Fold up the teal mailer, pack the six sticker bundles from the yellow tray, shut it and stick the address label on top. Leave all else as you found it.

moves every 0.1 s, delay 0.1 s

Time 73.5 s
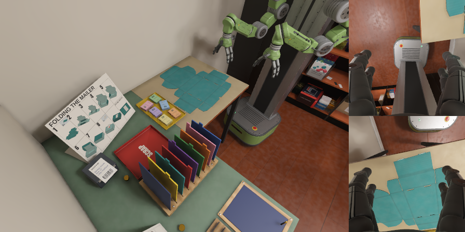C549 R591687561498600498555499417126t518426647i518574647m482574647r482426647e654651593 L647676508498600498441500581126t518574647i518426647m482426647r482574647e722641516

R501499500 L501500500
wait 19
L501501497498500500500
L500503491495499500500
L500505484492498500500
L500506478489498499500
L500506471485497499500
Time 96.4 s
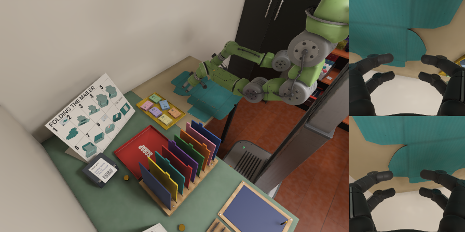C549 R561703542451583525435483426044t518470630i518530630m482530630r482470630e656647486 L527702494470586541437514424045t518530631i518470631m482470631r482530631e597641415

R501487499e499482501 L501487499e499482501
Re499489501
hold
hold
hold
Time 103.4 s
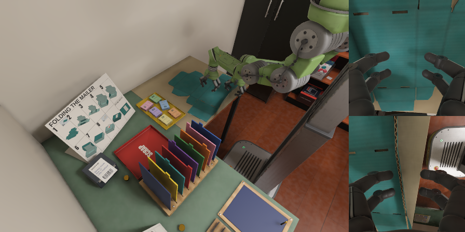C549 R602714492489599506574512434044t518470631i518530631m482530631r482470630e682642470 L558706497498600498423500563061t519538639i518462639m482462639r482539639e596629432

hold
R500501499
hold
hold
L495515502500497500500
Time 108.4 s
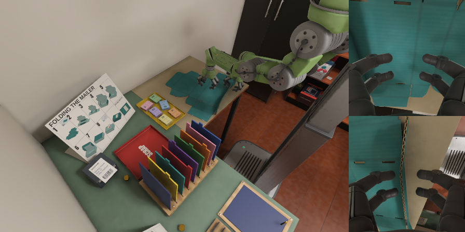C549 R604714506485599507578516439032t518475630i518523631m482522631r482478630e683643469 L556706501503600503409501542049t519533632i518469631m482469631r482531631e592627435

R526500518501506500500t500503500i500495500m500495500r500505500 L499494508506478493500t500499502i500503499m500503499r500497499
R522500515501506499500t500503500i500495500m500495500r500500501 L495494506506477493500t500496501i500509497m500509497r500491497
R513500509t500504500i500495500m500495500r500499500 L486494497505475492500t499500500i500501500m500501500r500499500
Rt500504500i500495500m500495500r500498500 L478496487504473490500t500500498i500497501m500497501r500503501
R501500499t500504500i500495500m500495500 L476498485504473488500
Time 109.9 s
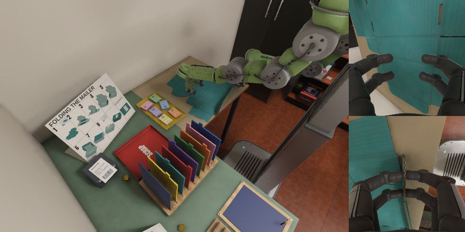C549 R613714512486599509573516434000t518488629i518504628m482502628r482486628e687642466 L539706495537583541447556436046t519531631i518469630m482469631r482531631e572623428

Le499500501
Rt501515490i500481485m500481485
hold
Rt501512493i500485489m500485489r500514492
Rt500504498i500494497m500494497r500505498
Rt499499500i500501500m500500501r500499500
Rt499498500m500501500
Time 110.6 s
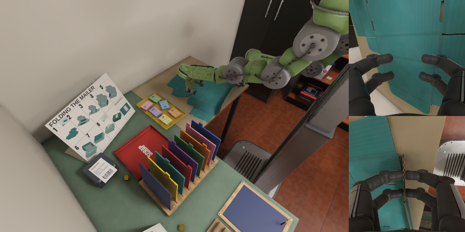C549 R613714512486599509573517434000t519488629i518503629m482502628r482487628e687642466 L539706495538583541447556436046t519531631i518469630m482469631r482531631e572623428

Rt500497500i500502500m500502500r500498500
Rt500497500i500502500m500503500r500498500
Rt500494500i500508500m500508500r500494500
Rt500490500i500517501m500518501r500488501
Rt500486502i500522502m500522502r500483505
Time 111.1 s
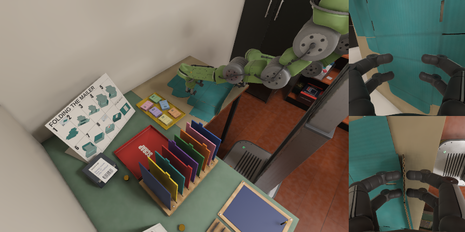C549 R613714512486599509573516434011t518482630i518509629m482508629r482482628e686642466 L539706495538583541447556436046t519531631i518469630m482469631r482531631e572623428

Rt500489501i500518502m500519502r500487504
Rt500495501r500494501
Rt500499500r500500498
Rr500502498
hold
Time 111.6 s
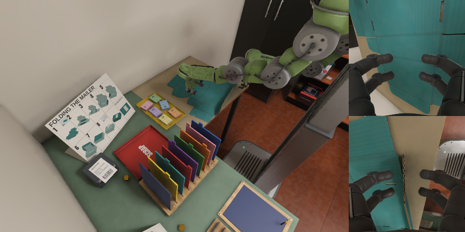C549 R613714512486599509573516434043t518470631i518529631m482529631r482469631e686642466 L539706495538583541447556436046t519531631i518469630m482469631r482531631e572623428

R499499498
R493499491500498501500
R486500483500496501500
R480500478500494500500
R478500476499493500500
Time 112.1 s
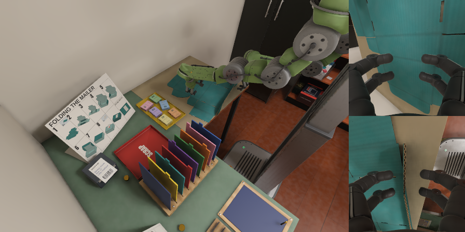C549 R609714507485599509576517437043t518470631i518530631m482530631r482470630e686642467 L539706495537583541447556436046t519531631i518469630m482469631r482531631e572623428

R480500476499493501500
R483500479500494501500
R491500488
hold
hold
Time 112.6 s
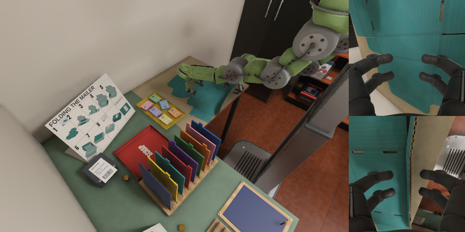C549 R600714498484598507581517444043t518470631i518530631m482530631r482470630e682643470 L539706495538583541447556436046t519531631i518469630m482469631r482531631e572623428

hold
hold
hold
R500499501
hold
R500500500
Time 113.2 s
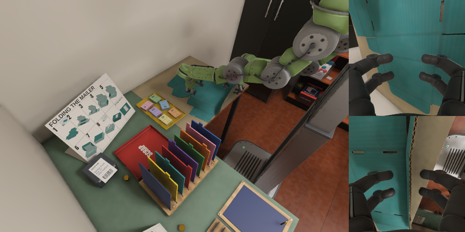C549 R600714498484598507581517444043t518470631i518530631m482530631r482470630e682643470 L539706495538583541447556436046t519531631i518469630m482469631r482531631e572623428

hold
hold
R502499499t500504500i500497500m500497500r500503500
Rt500506500i500495500m500495500r500505500
Ri500495500m500495500r500505500
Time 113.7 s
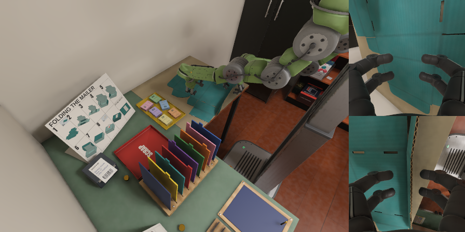C549 R600714498484598507581517444042t518471631i518529631m482529631r482470630e682643470 L539706495538583541447556436046t519531631i518469630m482469631r482531631e572623428

Ri500495500m500495500r500505500
Rt500502500i500495500m500495500r500505500
Ri500495500m500495500r500505500
Rt500502500i500495500m500495500r500505500
Rt500503500i500495500m500495500r500505500
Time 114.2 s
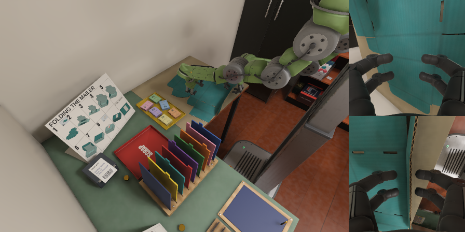C549 R600714498484598507581517444028t518477631i518521631m482521631r482478630e682643470 L539706495538583541447556436046t519531631i518469630m482469631r482531631e572623428

Rt500504500i500495500m500495500r500505500
R503500501t500504500i500495500m500495500r500505500
R509500508500502500500t500504500i500495500m500495500r500505500
R516499516500504500500t500504500i500495500m500495500r500505500
R520499521500506500500t500504500i500495500m500495500r500505500
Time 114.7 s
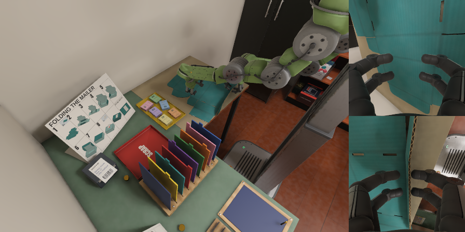C549 R602714500484598507580517443016t518482631i518514631m482514631r482485630e683643469 L539706495538583541447556436046t519531631i518469630m482469631r482531631e572623428

R522499522500507500500t500504500i500495500m500495500r500505500
R521499521500506500500t500505500i500495500m500495500r500505500
R519500518501505499500t500505500i500495500m500495500r500501500
R512500511501504499500t500505500i500496500m500496500r500499500
Rt500500499i500499499m500499499r500501499
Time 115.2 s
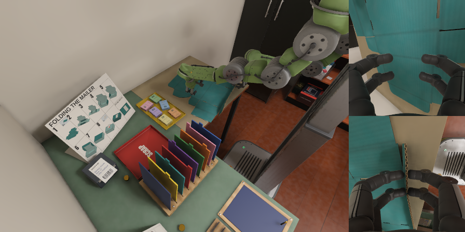C549 R612714511485599508574517435002t518489631i518507631m482508631r482491631e687642466 L539706495538583541447556436046t519531631i518469630m482469631r482531631e572623428

Rt500506495i500490493m500490493r500512493
Rt500512490i500482486m500482486r500521486
Rt500516488i500477481m500476481r500526481
Ri500478483
hold
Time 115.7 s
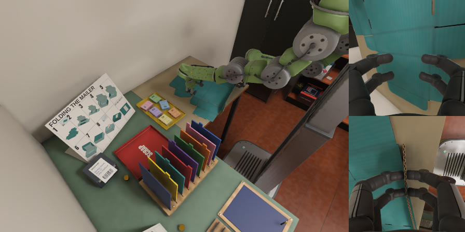C549 R613714512485599509573517434000t518491630i518505630m482507630r482491630e687642466 L539706495538583541447556436046t519531631i518469630m482469631r482531631e572623428

Rt501515489
hold
hold
hold
Rt500508495i500487492m500487491r500514491
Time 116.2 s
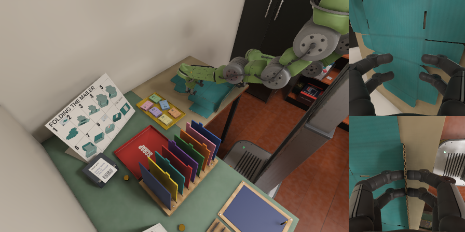C549 R613714512486599509573517434000t519491630i518505630m482506630r482491630e687642466 L539706495538583541447556436046t519531631i518469630m482469631r482531631e572623428

Rt499500500i500499500m500499500r500501500
Rt500499500i500501500m500501500r500499500
Rt500498500i500502500m500502500
Rt500498500i500502500m500502500r500498500
Rt500497500i500502500m500503500r500497500
Rt500492500i500511500m500510500r500491500
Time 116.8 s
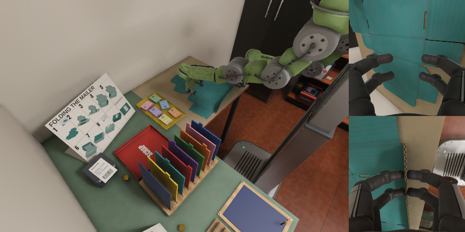C549 R614714512486599509573516433002t518489630i518507630m482508631r482490631e687642466 L539706495538583541447556436046t519531631i518469630m482469631r482531631e572623428

Rt500487501i500516500m500515500r500487500
Rt500488501i500516501m500515500r500487500
Rt500493500r500492500
Ri500505500
Rt500499500
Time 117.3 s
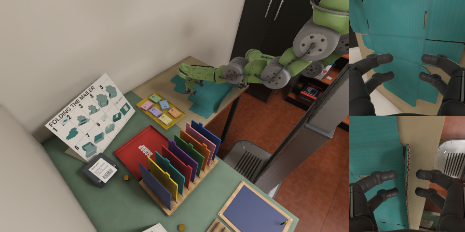C549 R614714512486599509573516433034t518475631i518524631m482524631r482475631e687642466 L539706495538583541447556436046t519531631i518469630m482469631r482531631e572623428

hold
hold
R495499494500499500500
R486499484500498500500
R480500478500497501500
R478500476500496501500
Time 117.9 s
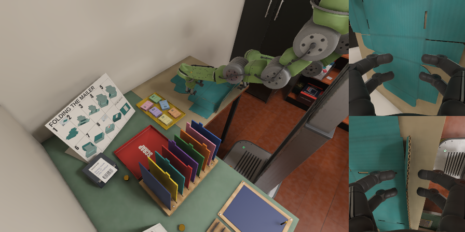C549 R611714509486599509574516435037t518474631i518526630m482526631r482474631e686642467 L539706495537583541447556436046t519531631i518469630m482469631r482531631e572623428

R483500481
R492499491
hold
hold
hold
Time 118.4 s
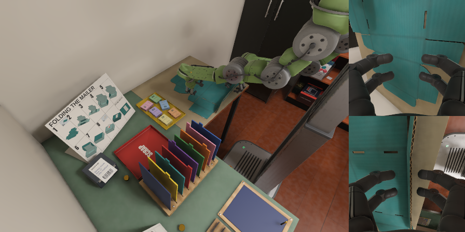C549 R603714501485599508576517437037t518474631i518526630m482526631r482474631e683642469 L539706495538583541447556436046t519531631i518469630m482469631r482531631e572623428

Rt500507500i500495500m500495500r500505500
hold
Ri500495500m500495500r500505500
Ri500495500m500495500r500505500
Rt500501500i500495500m500495500r500505500
